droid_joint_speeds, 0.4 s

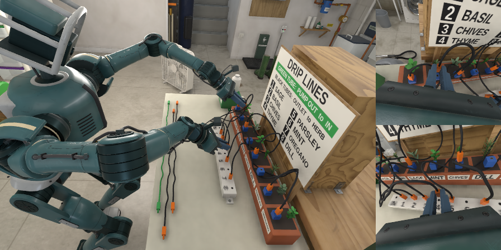R joints 113 20 -124 99 -137 46 96, 609 -28 884, 79 22 -57, 26 -96 0, 11. L joints 109 36 -112 81 -108 35 44, 700 160 955, 78 -25 -57, -30 -95 0, 11. Torso joints 250. Base. Camera 429 -582 1435, 4 77 -64, 100 -1 6

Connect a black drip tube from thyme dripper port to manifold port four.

[-0.10, -0.06, -0.04, -0.02, -0.15, 0.02, 0.14, 1.00, -0.08, 0.00, -0.03, 0.05, -0.20, -0.05, 0.19, 1.00, -0.001, 0.000, 0.000, 0.000]
